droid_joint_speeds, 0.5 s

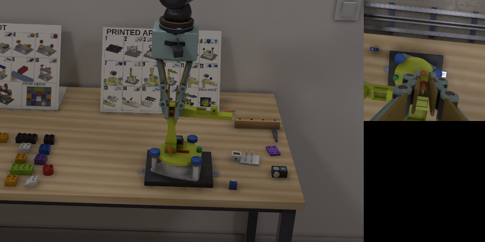R joints 22 39 79 2 62 69, 847 -326 1032, 2 2 -100, 100 -4 2, 14. Torso joints 42. Base. Camera 836 1162 1813, -1 -88 -48, -100 -1 4

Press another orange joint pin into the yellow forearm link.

[0.02, 0.01, -0.02, 0.01, 0.01, -0.02, 1.00, 0.000, 0.000, 0.000, 0.000]
